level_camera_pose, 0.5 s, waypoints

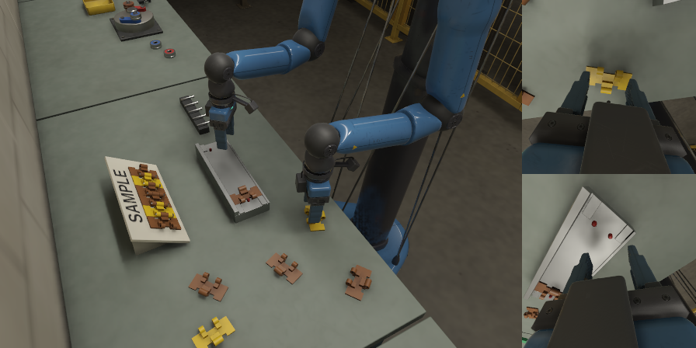R -100 721 855, 1 100 -1, 23 1 97, 58. L 132 753 620, 0 100 0, -8 0 100, 58. Base. Camera 797, 0 71 70, 100 0 0
R475680464501600499523501597058 L533688405500600500492500600058 B500500500

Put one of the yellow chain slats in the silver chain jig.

R464683496500600500465500594058
